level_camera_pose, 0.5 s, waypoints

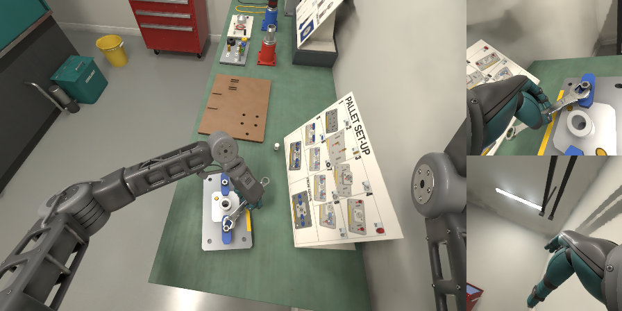R 199 -95 359, -13 37 92, 5 -92 38, 96, tips 15 -12 123, 21 106 124, 4 106 125, -13 107 122. L 43 627 189, 2 100 -4, -74 5 67, 12, tips 16 -32 124, 24 -59 126, 7 -60 125, -10 -43 56. Base. Head 6 60. Camera 1597, 0 87 50, 100 0 0
R550476340487537592505408538096t500500500i500500500m500500500r500500500 L511657297502600496426505567012t500500500i500500500m500500500r500500500 B500500500 E500500

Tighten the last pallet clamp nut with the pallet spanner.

L509657294502600496426505567000t504475490i497513495m499510495
